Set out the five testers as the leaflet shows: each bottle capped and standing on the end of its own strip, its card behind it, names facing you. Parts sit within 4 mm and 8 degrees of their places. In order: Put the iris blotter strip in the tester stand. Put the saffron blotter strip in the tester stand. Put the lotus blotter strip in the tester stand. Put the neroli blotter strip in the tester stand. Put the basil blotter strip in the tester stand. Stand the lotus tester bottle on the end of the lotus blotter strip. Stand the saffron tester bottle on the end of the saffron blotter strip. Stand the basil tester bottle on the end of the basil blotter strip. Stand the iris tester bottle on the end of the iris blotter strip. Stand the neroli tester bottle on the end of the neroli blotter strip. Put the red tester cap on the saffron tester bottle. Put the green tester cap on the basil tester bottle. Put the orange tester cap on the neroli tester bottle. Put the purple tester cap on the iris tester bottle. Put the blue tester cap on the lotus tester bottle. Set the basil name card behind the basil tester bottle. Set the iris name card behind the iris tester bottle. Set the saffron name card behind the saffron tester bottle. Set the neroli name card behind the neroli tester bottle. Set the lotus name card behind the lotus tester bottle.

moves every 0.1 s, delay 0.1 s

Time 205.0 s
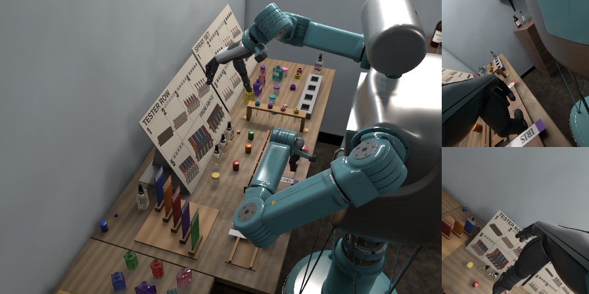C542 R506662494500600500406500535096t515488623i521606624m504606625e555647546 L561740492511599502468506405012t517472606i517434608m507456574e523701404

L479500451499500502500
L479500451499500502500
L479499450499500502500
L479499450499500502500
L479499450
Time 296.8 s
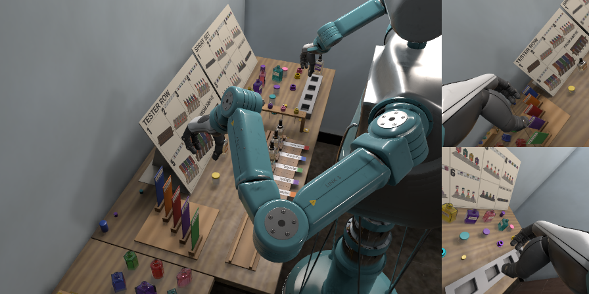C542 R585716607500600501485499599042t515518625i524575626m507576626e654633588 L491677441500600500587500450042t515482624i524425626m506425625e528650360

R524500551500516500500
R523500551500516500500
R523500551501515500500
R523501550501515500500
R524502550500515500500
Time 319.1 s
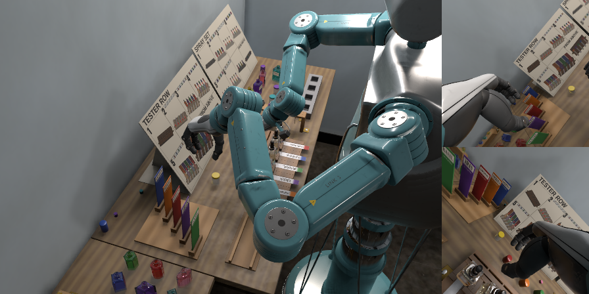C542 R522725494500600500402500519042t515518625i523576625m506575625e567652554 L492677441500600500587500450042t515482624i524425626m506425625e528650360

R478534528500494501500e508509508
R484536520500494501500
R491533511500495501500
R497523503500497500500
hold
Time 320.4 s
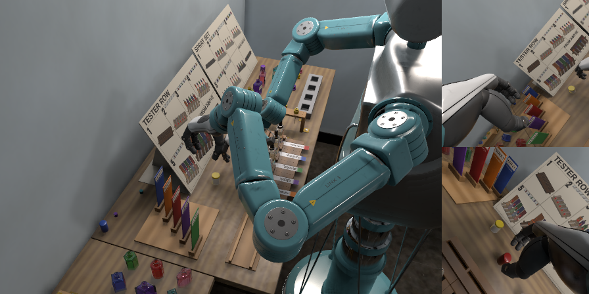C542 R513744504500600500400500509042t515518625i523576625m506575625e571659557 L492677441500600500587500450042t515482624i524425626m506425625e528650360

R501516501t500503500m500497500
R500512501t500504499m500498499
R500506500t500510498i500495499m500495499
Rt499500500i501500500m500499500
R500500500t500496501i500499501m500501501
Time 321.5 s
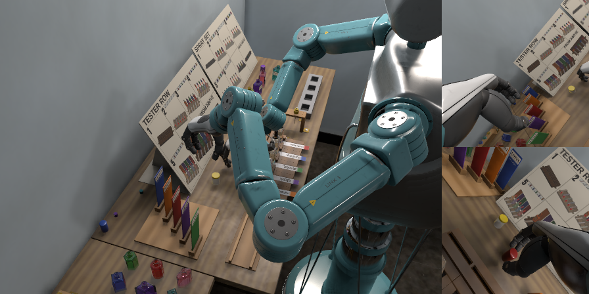C542 R513750505499600500400499509028t515526624i524568626m506569625e572663555 L492677441500600500587500450042t515482624i524425626m506425625e528650360

Rt500504500i500494500m500495500
Rt500504500i500494500m500495500
Rt500504500i500494500m500495500
Rt499504500i500493500m500495500
Rt500499500i500498500m500495500
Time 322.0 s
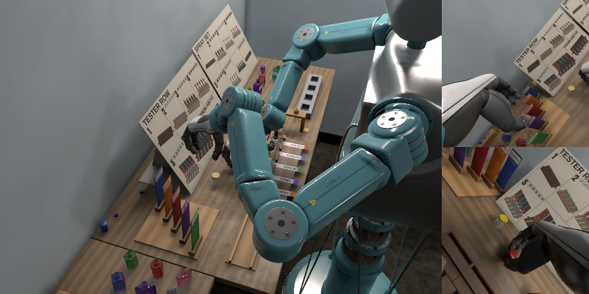C542 R513750505499600500400499509017t515530625i524561626m506562626e572663555 L492677441500600500587500450042t515482624i524425626m506425625e528650360

Rm500497500
Rt501506499i499496499m500499499
Rt501512497i499494498m500498498
hold
Ri499494498m500497498
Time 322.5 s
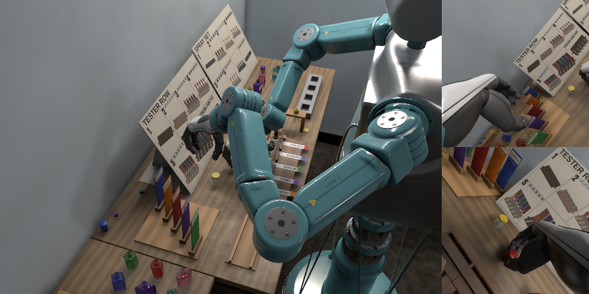C542 R513750505499600500400499509015t515530625i524560626m506560625e572663555 L492677441500600500587500450042t515482624i524425626m506425625e528650360

R501490501500499500500m500496499e498490503
R502473502500496500500e498477512
R508461508500493500500i499493498e504469523
R520460518500490499500t501510498m500496498
R528464525500489499500t501511497m500495498
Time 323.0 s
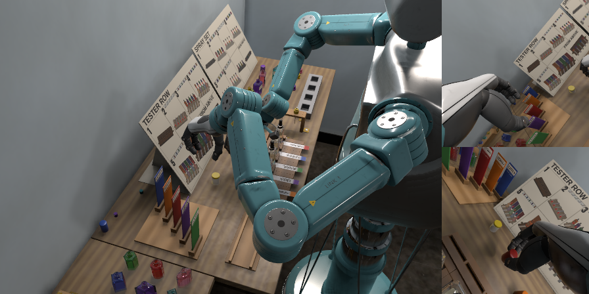C542 R517736508499600500400499499014t515530624i524559626m506560625e574652564 L491677441500600500587500450042t515482624i524425626m506425625e528650360

R533469529500488500500t501512497i498493498
R536471531500488500500e538470536
R538472531500489499500e543468534
R539472530500489499500
R539473529499489499500e557481527
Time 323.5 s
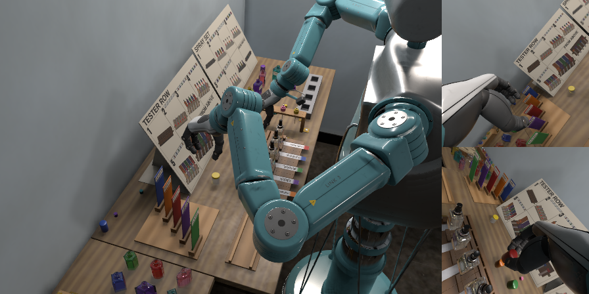C542 R536720524499600500402499479014t515530625i524559626m507560625e595636584 L491677441500600500587500450042t515482624i524425626m506425625e528650360

R538477529499488499500e564490523
R537485529500486499500e565497517
R528500523500488499500e549506509
R514518513500492499500e521512503
R504523505500495499500t502510497m499496498
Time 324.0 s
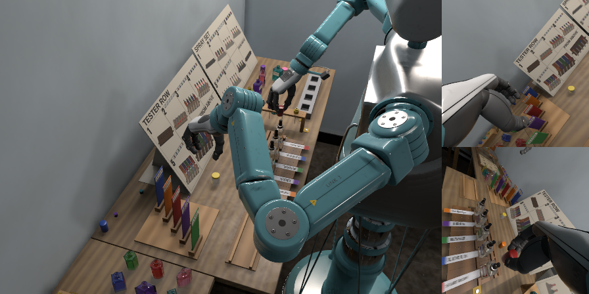C542 R551715536499600499408499461014t515530625i524559626m507560625e620635591 L492677441500600500587500450042t515482624i524425626m506425625e528650360

Rt501509498i499494498
R501503500m500497499
hold
hold
hold
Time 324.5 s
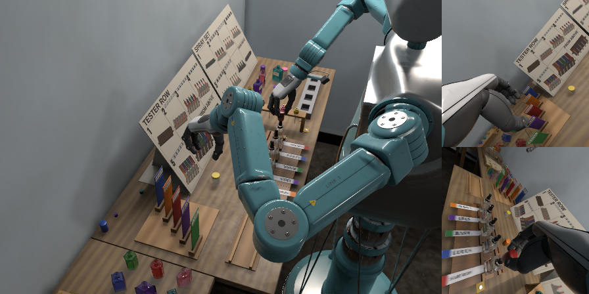C542 R552720537500600499409500458015t515530625i524559626m507560625e621638591 L492677441500600500587500450042t515482624i524425626m506425625e528650360

hold
hold
R500506500
R501513501
R501515500
R501514500
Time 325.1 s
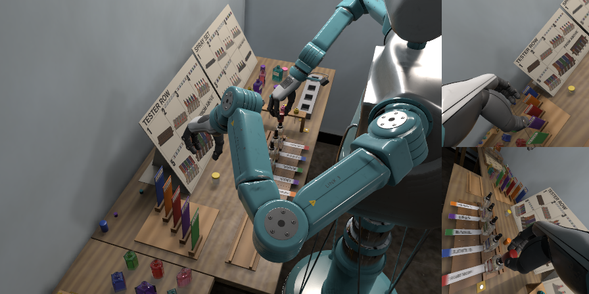C542 R552723537500600499409500458015t515530625i524559626m507560625e620640591 L491677441500600500587500450042t515482624i524425626m506425625e528650360

R500511500
R500509500
R500507500
R501508501t502511497
R500504501m499496498
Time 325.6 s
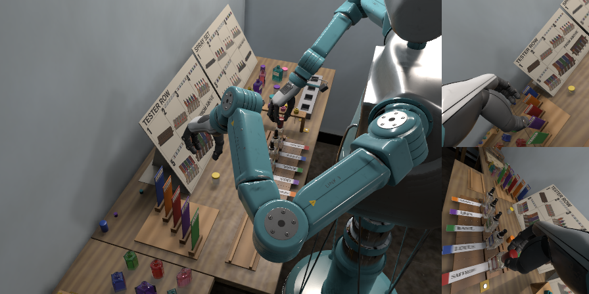C542 R552728537500600499409500458015t515530625i524559626m507560625e619643591 L492677441500600500587500450042t515482624i524425626m506425625e528650360

Rt502512497i499494498
R501500501t502513497m500495498
R501497500
R500497500i499493498
hold
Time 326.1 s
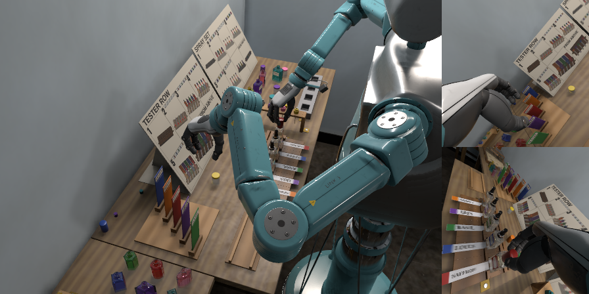C542 R552728537500600499409500458014t515531625i524559626m506560625e619642591 L491677441500600500587500450042t515482624i524425626m506425625e528650360

hold
R500499500t502509497i498494498m499497498
hold
hold
Rm500497499
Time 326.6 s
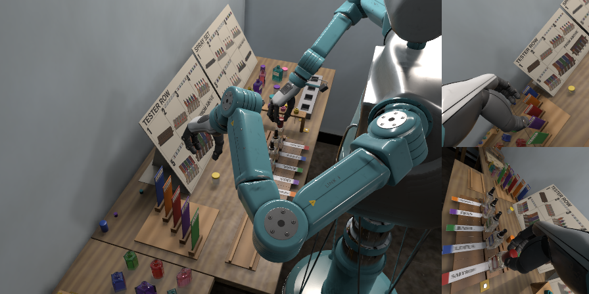C542 R552728537500600499409500458014t516530625i524559626m506560625e619642591 L491677441500600500587500450042t515482624i524425626m506425625e528650360

hold
hold
R500502500t501510497
R500503500
R500502499m500496499
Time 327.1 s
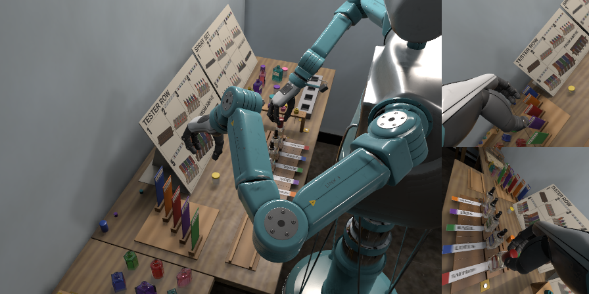C542 R552728537500600499409500458014t516530624i524559626m506560625e619642591 L492677441500600500587500450042t515482624i524425626m506425625e528650360

Rt501511498
hold
Rt501511497
Rt501509498i499495499m500497499
Rt500503499i500498499m500499499
Rt500499500i500501500m500501500
Rt500499500
Rt500498500i500502500m500502500
Rt500498500i500503500m500503500
Rt500495500i500507500m500506500
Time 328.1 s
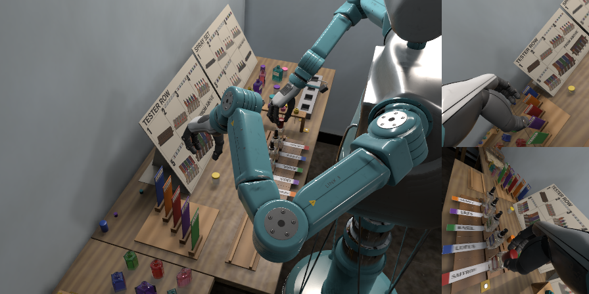C542 R552728537500600499409500458019t515528625i524561626m506562625e619643591 L492677441500600500587500450042t515482624i524425626m506425625e528650360

Rt500491500i499511500m500510500
Rt500494499
Rt500497499i500505499
hold
Rt500501500
hold
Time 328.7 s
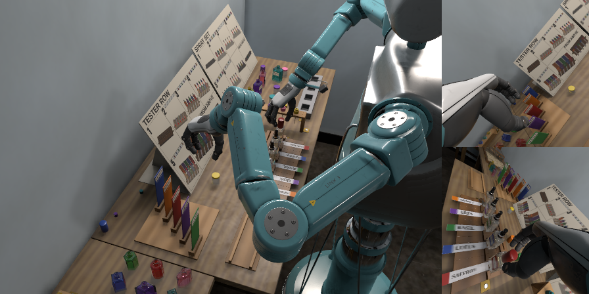C542 R552728537500600499409500458036t515521624i524572625m506572625e619643591 L492677441500600500587500450042t515482624i524425626m506425625e528650360

hold
R500498501
R501487500
R500475500500502500500
R494472503500508500500
R486479505500513500500
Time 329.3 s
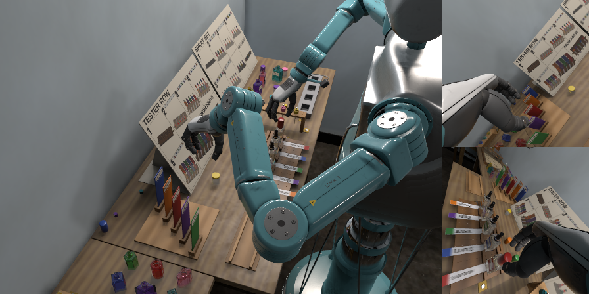C542 R551720537500600499407500462036t515521624i524572625m506572625e621639591 L492677441500600500587500450042t515482624i524425626m506425625e528650360

R476497508500515500500e484501498
R468515511500516500500e471509494
R463526513501515500500
R463531512501515501500
R468535511500516501500
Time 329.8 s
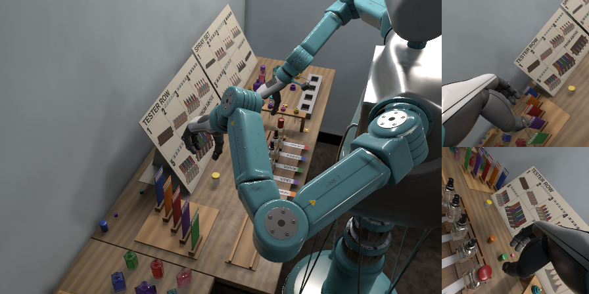C542 R535727543500600500401500489036t515522624i524572625m506572625e608645588 L491677441500600500587500450042t515482624i524425626m506425625e528650360

R476538510500516501500
R486535506501512501500
R494529502501508500500
R498517500500504500500e494510494
R499507500e497502498
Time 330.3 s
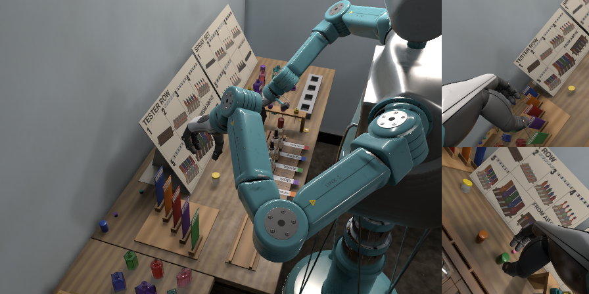C542 R528742545500600500400500508036t515522624i524572625m506572625e601656583 L492677441500600500587500450042t515482624i524425626m506425625e528650360

hold
hold
hold
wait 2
R500508499
R500515499
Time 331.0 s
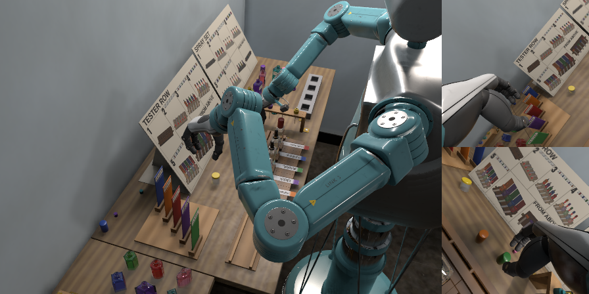C542 R528744545500600500400500509036t515522624i524572625m506572625e600657582 L492677441500600500587500450042t515482624i524425626m506425625e528650360

R500516499
R500512500
R500507500
hold
hold
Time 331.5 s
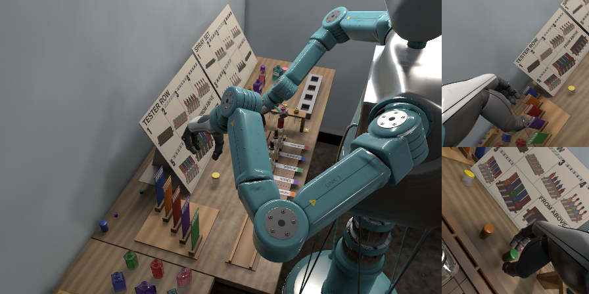C542 R528750545500600500400500509036t515522624i524572625m506572625e600660580 L492677441500600500587500450042t515482624i524425626m506425625e528650360

hold
Rt500504500i500496500m500495500
hold
Rt500504500i500496500m500495500
Rt500504500i500496500m500495500
Ri500496500m500495500
Rt500503500i500496500m500495500
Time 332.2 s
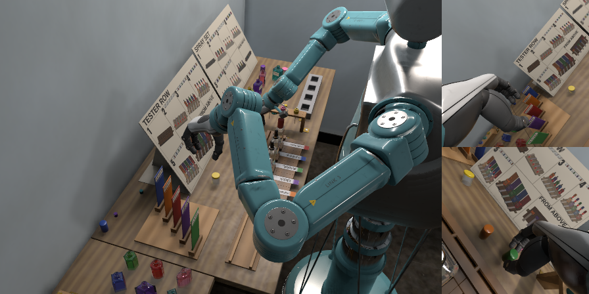C542 R528750545500600500400500509026t515526624i524567625m506566625e600660580 L492677441500600500587500450042t515482624i524425626m506425625e528650360

Rt500504500i500496500m500495500
Ri500496500m500495500
Rt499501500i500496500m500497500
Rt499499500i500496500m500500499
Ri500495500
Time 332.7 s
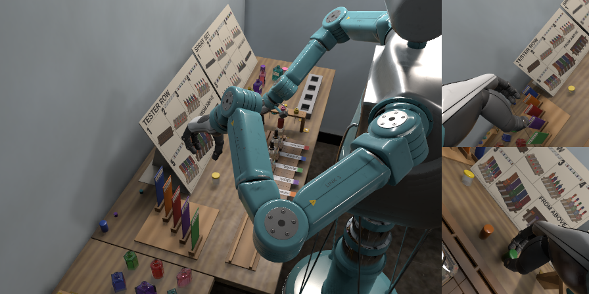C542 R528750545500600500400500509017t516529625i524561625m506560626e600660580 L492677441500600500587500450042t515482624i524425626m506425625e528650360

Ri499495500
Rt500505499i499500500m500498500
Rt501510498i499499499m500496499
Rt502512497i499498498m500495498
R500492499501499500500t501508498m500496498
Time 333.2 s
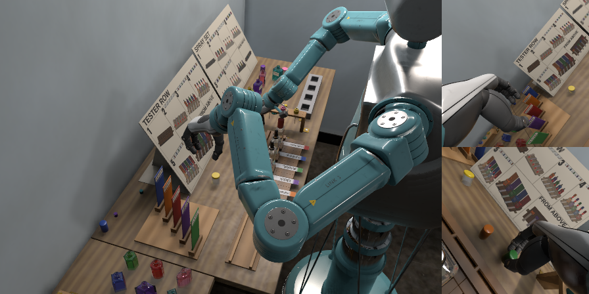C542 R528750545500600500400500509015t515530624i524560626m506560625e600660580 L492677441500600500587500450042t515482624i524425626m506425625e528650360

R501477498501497500500i499496499
R504464491500493500500
R508460481499490500500m500496499e504474510
R511462472500488500500e500476507
R513467468500488500500t500509498m500495499
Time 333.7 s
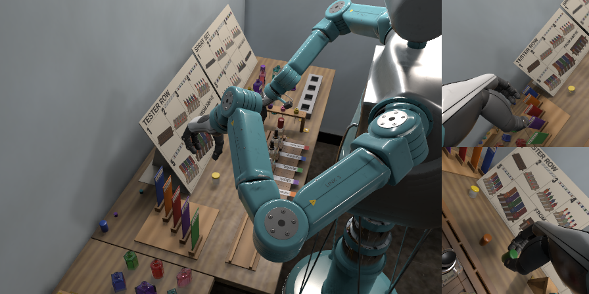C542 R530734540499600500400499497015t515530624i524560626m507560625e601650584 L492677441500600500587500450042t515482624i524425626m506425625e528650360

R514470465500489499500t500510498i499495498m499494498
R514471463500489499500t501511497
R513471462500489499500
R513470461499489499500t501509498i500496499m500495498
R513477463499487500500t500508498m500496498e485488494
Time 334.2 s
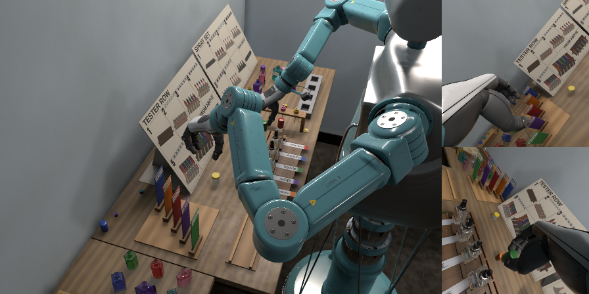C542 R537718521500600501403500477014t515530624i523559625m506560625e597644584 L492677441500600500587500450042t515482624i524425626m506425625e528650360

R513489468500486500500t500507498i500496499
R510504477500488499500
R505518489500492499500
R502519497
R500510500
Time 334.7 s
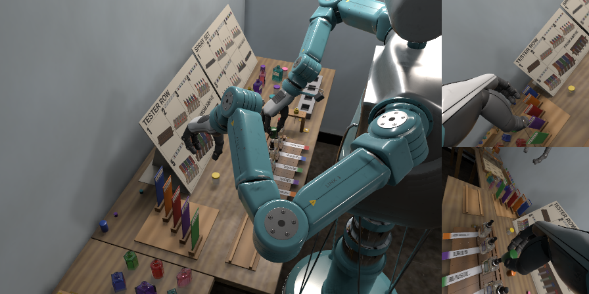C542 R542718509500600501409500459015t515530624i524559625m506559625e593645581 L491677441500600500587500450042t515482624i524425626m506425625e528650360

R500503500
hold
R500500500
hold
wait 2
R499506499500499500500
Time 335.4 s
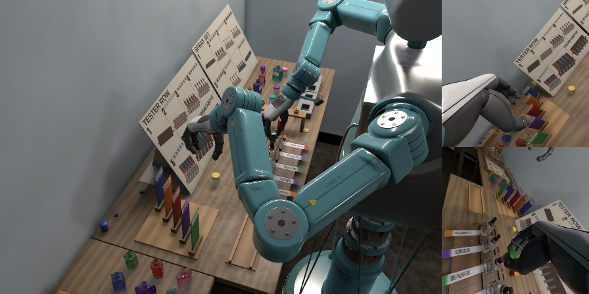C542 R542720508500600500409500459015t515530624i524559625m506559625e593646581 L492677441500600500587500450042t515482624i524425626m506425625e528650360

R499513499
R500515499
R500513500
R500511500
R500509499
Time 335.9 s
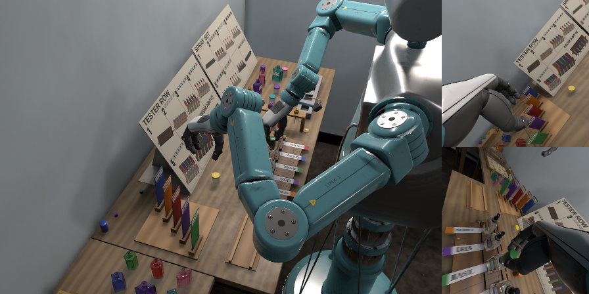C542 R542726508500600500409500458015t515530624i524559625m506559625e592650580 L492677441500600500587500450042t515482624i524425626m506425625e528650360

R500508499
R501508500
R501507501t500508498i499496499m500495498
Rt501510498m500495498
R500498500t500509498
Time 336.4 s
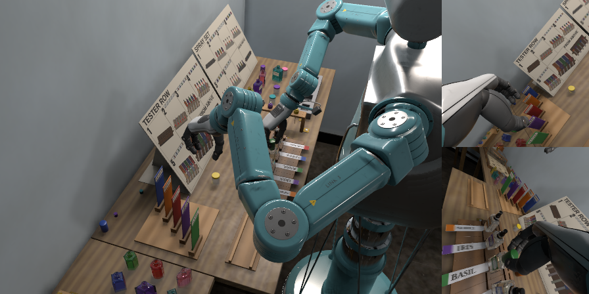C542 R542729508500600500409500458014t515530624i524559625m506559625e592652580 L492677441500600500587500450042t515482624i524425626m506425625e528650360

R501495500t501510498
R500496500t501509498
Rt500508498i499497499m500496499
hold
hold
hold
